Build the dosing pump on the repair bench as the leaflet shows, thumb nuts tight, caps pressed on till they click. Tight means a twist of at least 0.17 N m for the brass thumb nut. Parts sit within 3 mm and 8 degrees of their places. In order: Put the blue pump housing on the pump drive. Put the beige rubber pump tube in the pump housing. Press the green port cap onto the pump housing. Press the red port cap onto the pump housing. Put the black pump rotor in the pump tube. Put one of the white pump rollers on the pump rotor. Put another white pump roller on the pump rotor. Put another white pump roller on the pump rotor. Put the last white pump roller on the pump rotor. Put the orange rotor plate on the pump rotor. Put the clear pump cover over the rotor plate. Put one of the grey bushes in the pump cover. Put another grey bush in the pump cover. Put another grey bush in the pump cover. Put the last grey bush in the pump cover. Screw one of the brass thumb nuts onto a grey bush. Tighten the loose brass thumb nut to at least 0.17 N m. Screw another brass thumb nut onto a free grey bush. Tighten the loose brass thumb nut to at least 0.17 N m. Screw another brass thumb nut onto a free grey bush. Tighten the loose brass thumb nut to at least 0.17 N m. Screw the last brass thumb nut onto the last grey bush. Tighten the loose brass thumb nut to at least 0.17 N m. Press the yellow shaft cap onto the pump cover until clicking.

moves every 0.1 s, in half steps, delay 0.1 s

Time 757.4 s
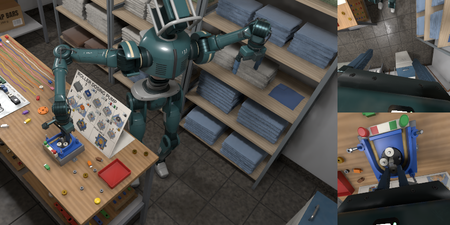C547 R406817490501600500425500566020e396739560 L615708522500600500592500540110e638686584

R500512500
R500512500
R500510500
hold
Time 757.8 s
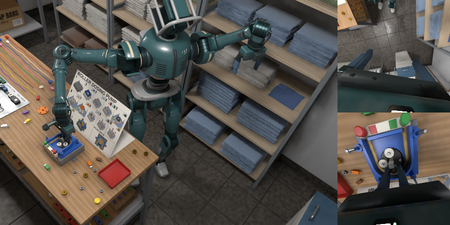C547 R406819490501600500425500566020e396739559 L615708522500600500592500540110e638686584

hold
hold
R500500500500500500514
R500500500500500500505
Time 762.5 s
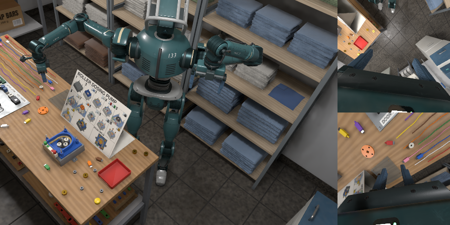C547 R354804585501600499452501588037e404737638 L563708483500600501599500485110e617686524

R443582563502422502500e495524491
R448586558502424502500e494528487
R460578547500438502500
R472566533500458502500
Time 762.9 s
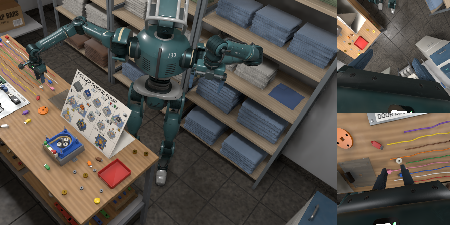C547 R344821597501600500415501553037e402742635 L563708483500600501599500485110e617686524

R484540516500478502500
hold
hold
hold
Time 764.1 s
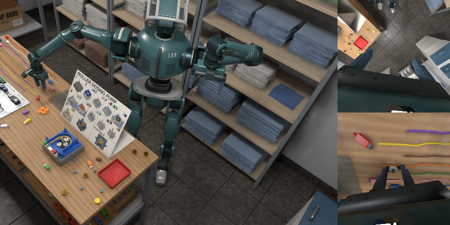C547 R342835599500600500411500545037e400746632 L563708483500600501599500485110e617686524

hold
hold
hold
hold
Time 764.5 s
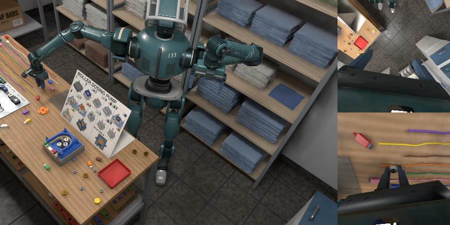C547 R342835599500600500411500545021e400746632 L563708483500600501599500485110e617686524

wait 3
R509470481500494500500e505492509
R522440458500486500500e504482513
R538434428500478500500e499476506
R551444404500472500500e491478493
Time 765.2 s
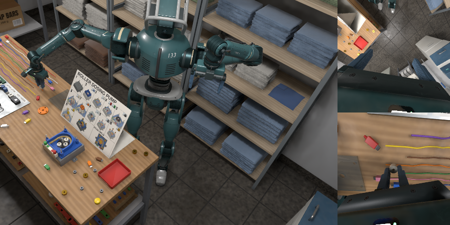C547 R345827593500600500408500539021e401743634 L563708483500600501599500485110e617686524

R557456388500464498500e483486478
R559464385500460498500e474490464
R560472383500458498500e470492454
R560476383500456500500e467492445
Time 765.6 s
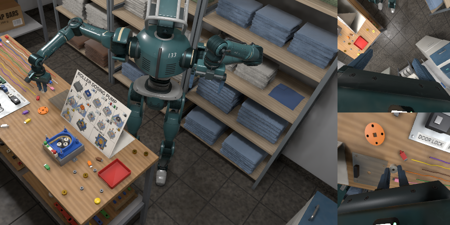C547 R357818570500600500401500514021e396740627 L563708483500600501599500485110e617686524

R560478383500454500500e466490437
R560482383500452500500e465490427
R560484383500452498500
R560484383500452498500
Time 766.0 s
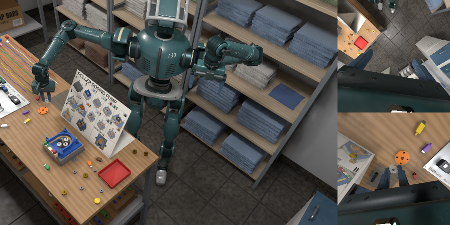C547 R369813546500600500402500480021e389738612 L563708483500600501599500485110e617686524

R560486383500454500500
R560490383498454500500
R562492381498456500500
R562494381498460500500
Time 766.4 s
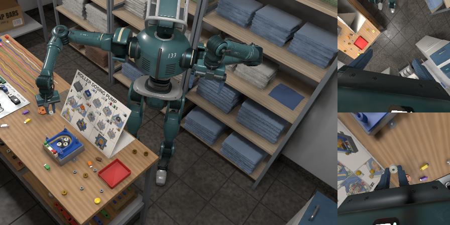C547 R381811521500600500414500448021e385734589 L563708483500600501599500485110e617686524

R562498381500464500500e510482376
R557502384500468498500e520486380
R549508402500474500500e526488396
R538514428498482500500
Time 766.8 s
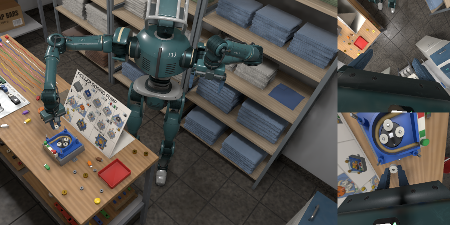C547 R393811497500600501430501429021e388732564 L563708483500600500599500485110e617686524

R521508460
hold
R500500500500500500500
hold
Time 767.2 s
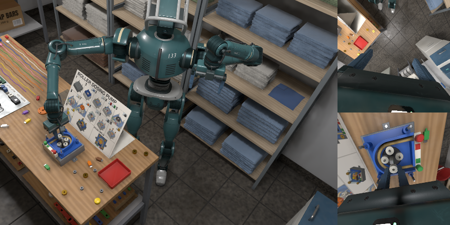C547 R397812490500600500434500425021e390732559 L563708483500600501599500485110e617686524

hold
R498502500
R498506502
R500510502
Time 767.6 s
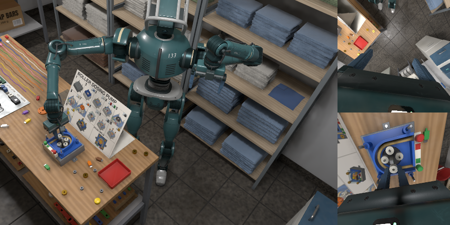C547 R397812490500600500434500425021e390732559 L563708483500600501599500485110e617686524

R500512500
R500512500
R500512500
R500512500
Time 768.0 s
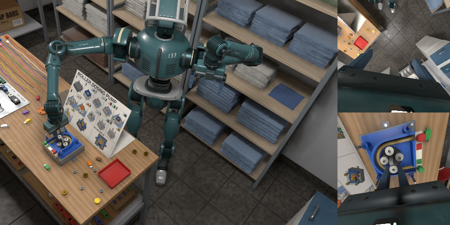C547 R397815490500600500434500425021e390733558 L563708483500600501599500485110e617686524

R500510500
R500512500
R500512500
R500512500
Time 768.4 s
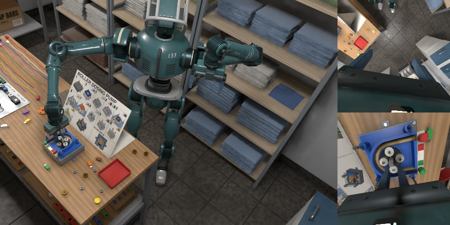C547 R397817490500600500434500425021e391734558 L563708483500600501599500485110e617686524

R500508500
hold
hold
R500500500498500500514
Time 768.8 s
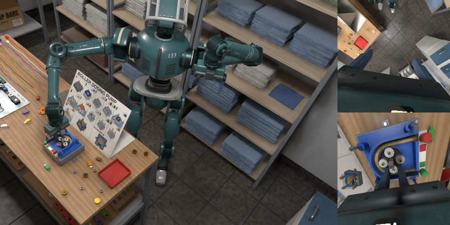C547 R397819490500600500434500425021e391734557 L563708483500600501599500485110e617686524

R500500500498500500505
hold
R495478505500502500500
R490444513502506500500
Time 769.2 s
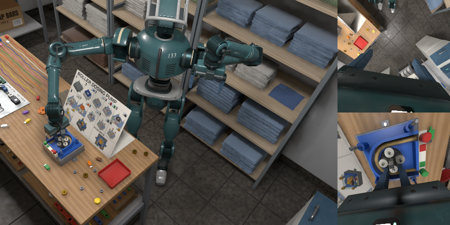C547 R397819490500600500434500425026e390734559 L563708483500600501599500485110e617686524

R473436539500512500500
R450454574500520500500
R432484602500526500500
R427506609502530500540
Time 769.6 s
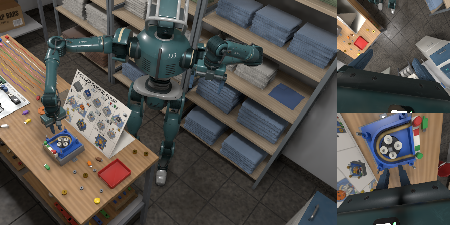C547 R390808501500600499426500432026e386732575 L564708483500600501599500485110e617686524

R427520609502534500540
R429528608502536500540
R432534606500536500535
R432540604500534500500
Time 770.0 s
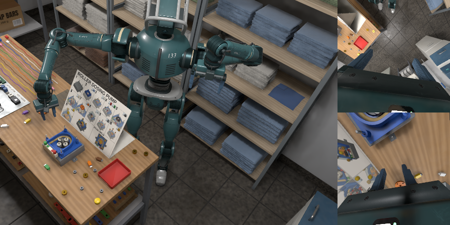C547 R375812523500600500412500452053e385735596 L563708483500600501599500485110e617686524

R432544602500532500500
R432548600502530500500
R442550587502524500500e513510540
R457548567500516500500
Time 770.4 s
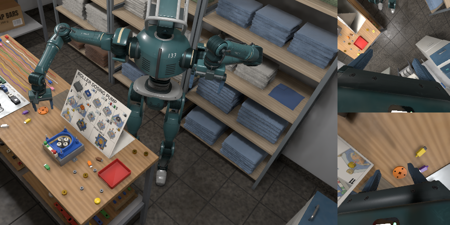C547 R361822545500600500404500473074e388737608 L563708483500600501599500485110e617686524

R475534537500510502500
R488516517
R498502502
hold
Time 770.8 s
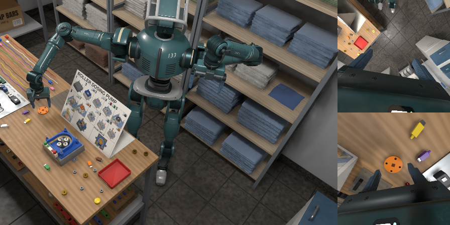C547 R356828552500600500402500479074e388737609 L563708483500600501599500485110e617686524

hold
R500512500500498500500
R504530501500494500500
R504540501e491492475
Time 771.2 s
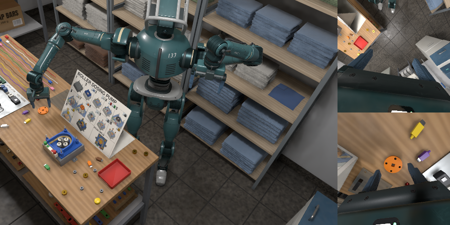C547 R357829552500600500402500478074e388737608 L563708483500600501599500485110e617686524

R502538500e491490473
R502526498e495494477
hold
R500502500
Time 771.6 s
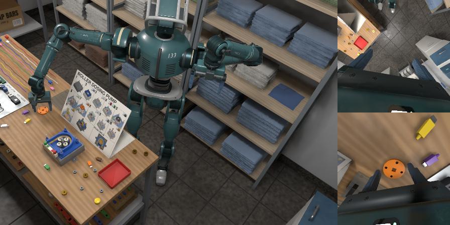C547 R357836552499600501403500477074e386736603 L563708483500600501599500485110e617686524

R500500500498500500473
hold
hold
hold
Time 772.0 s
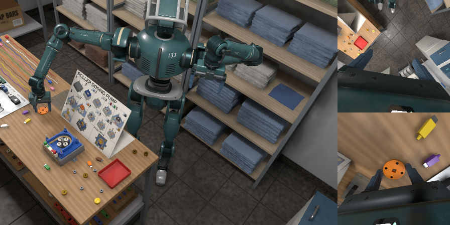C547 R357836552500600500403499477057e387736604 L563708483500600501599500485110e617686524

hold
hold
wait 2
R510474483500492500500
R525448463500484498500
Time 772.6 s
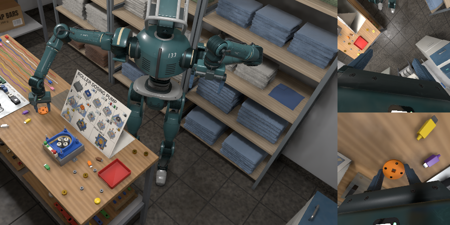C547 R357836552500600500403500476056e387736604 L563708483500600501599500485110e617686524

R542434439502474500500
R555436422502464500500
R560440411500456500500
R560444411500450498500
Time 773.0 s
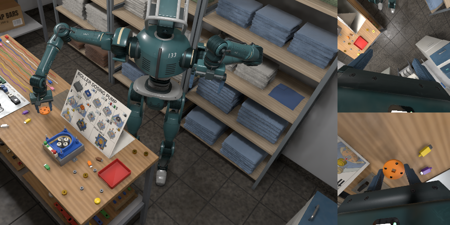C547 R367822538500600500410500456056e386735601 L563708483500600501599500485110e617686524

R562448409500448500500
R562450409500446500500
R563454407500446500500
R565458408500446498500
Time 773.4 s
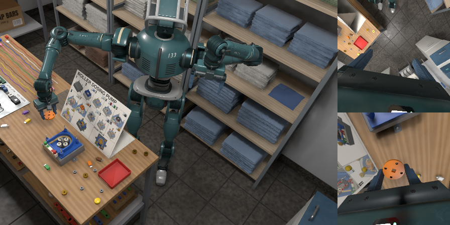C547 R379811519499600500433500426056e385734588 L563708483500600501599500485110e617686524

R565462406500448498500
R565468406500450500500
R567478402498452500500e519488404
R565492406498458500500e527488405
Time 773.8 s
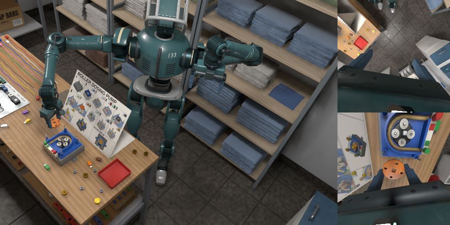C547 R393804499500600500465500406056e387733569 L563708483500600500599500485110e617686524

R550516428498470500500
R532536456500480500500
R515528480
R505512495
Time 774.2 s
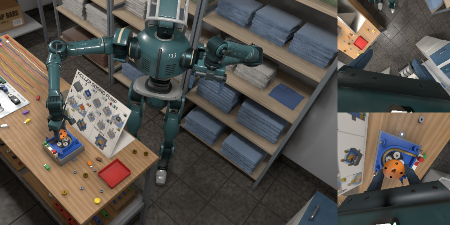C547 R402808486500600500485500401056e391733556 L563708483500600501599500485110e617686524

R500500500498500500500
hold
R498500500
R498504500
